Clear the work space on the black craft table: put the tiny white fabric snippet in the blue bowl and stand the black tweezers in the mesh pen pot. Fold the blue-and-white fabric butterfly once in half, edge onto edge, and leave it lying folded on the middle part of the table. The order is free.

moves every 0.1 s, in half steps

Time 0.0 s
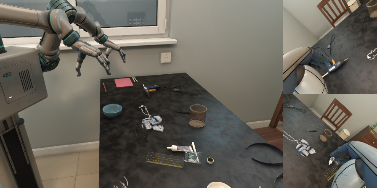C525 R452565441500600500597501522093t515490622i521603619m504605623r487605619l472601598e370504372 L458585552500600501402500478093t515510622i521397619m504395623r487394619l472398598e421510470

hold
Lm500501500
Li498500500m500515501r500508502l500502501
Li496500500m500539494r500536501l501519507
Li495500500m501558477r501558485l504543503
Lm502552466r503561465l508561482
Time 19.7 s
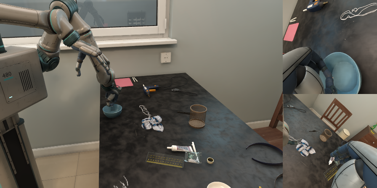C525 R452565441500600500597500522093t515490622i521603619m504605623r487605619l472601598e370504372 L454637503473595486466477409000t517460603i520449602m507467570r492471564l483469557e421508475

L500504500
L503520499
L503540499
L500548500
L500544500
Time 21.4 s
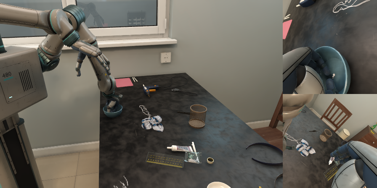C525 R452565441500600500597500522093t515490622i521603619m504605623r487605619l472601598e370504372 L455647503473595486466477409000t517464602i518439604m507464586r491469578l482468569e429516470

Lt500509502i499493501
Lt500510503i499492501l500500501
Lt500512503i499491501
Lt500513504i498490501
Lt500514504
Lt500516505i498488502
Lt500517505
L500498500t500518505i498487502
L500494500t499520505i498486502
L500486500t499521504i498486501
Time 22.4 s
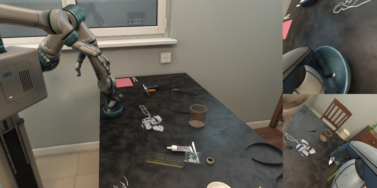C525 R453565441500600500597501522093t515490622i521603619m504605623r487605619l472601598e370504372 L455646503473595486466477409000t519463602i518438605m507464587r491469578l482468570e428516471

L500480500t498522503i498485501
L500486500t499513503i499493501
Lt499509502i500496501
Lt499507501i500498500
Lt499499500
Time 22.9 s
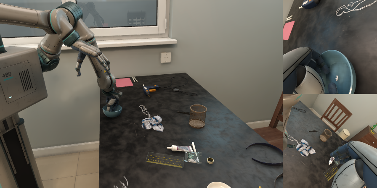C525 R452565441500600500597500522093t515490622i521603619m504605623r487605619l472601598e370504372 L455644503473595487466478409008t518472604i518433605m507464587r491469578l482468570e426514471

L500498500t499500499i500503499
L502476501t500497499i501505498m500501497r500501496l501500498
L508452503t501495498i501506497m500502496l502501496
L521434507505502498500t501499501i500499501m499500501r501500500l500499501e459460526
L535426510512502496500r500500502e457466514
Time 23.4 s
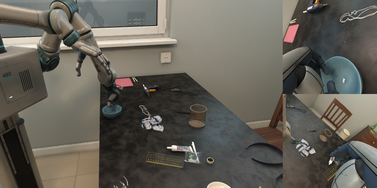C525 R452565441500600500597501522093t515490622i521603619m504605623r487605619l472601598e370504372 L457634504474596488465479409001t518468603i519439603m507465584r491469576l482469567e420507475

L540440508512502496500t500502501i499496502l500499502e468480499
L536462506510502495500m500499501l500500502e484494490
L521482506507502498500
hold
hold
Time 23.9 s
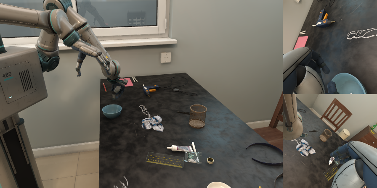C525 R453565441500600500597501522093t515490622i521603619m504605623r487605619l472601598e370504372 L464625506476597496464487408006t518470604i518435605m506464587r491469579l481468571e416505475

L500500500
hold
Lt500503504i499497504
Lt501512512i498484513
Lt501526517i496470514
Lt498531514i498470509
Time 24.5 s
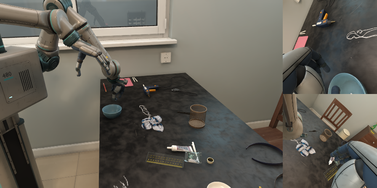C525 R452565441500600500597500522093t515490622i521603619m504605623r487605619l472601598e370504372 L464625506476597496464487408025t519481615i515420617m506464587r491469579l481468571e416505475

Lt497525507i500477501
Lt499515501
Lt500509499
Lt498505500
hold
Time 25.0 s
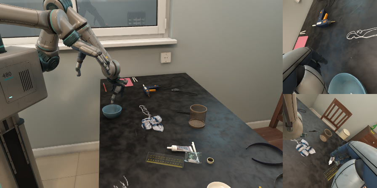C525 R452565441500600500597500522093t515490622i521603619m504605623r487605619l472601598e370504372 L464625506476597496464487408064t517509622i515397619m506464587r491469579l481468571e416505475

Le500498511
Le504494525
L506500500501500498500t500493500i500506502e506496525
L529502502499500491500t501488500i500511503e509504505
L555502501495498483500
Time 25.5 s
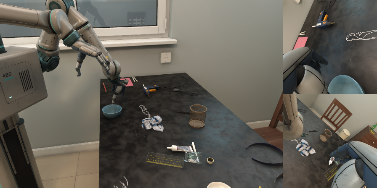C525 R452565442500600500597500522093t515490622i521603619m504605623r487605619l472601598e370504372 L467625506479598496463488408056t515504623i515402620m506464587r491469579l481468571e417505478

L578502500495496477500t500491499i500509502
L595504502495496473500t500490499i500507501
L603504503494496468500t500490499i500507501
L601506502492494468500t500491500i500510501
L599506501492494468500t500493501i500519501e537536486
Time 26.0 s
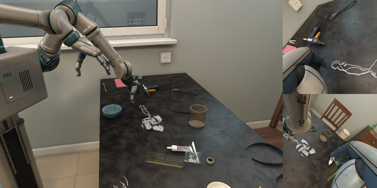C525 R453565441500600500597500522093t515490622i521603619m504605623r487605619l472601598e370504372 L493626507505599490465492407035t515489622i516415623m506464587r491469579l481468571e426512474

L601504502494496468500t500495500
L601506502494496470500t500495500i500510500
L601506502494496468500t500495500i500508499
L601506502494494468500t500494500
L602508500492494468500t500493500
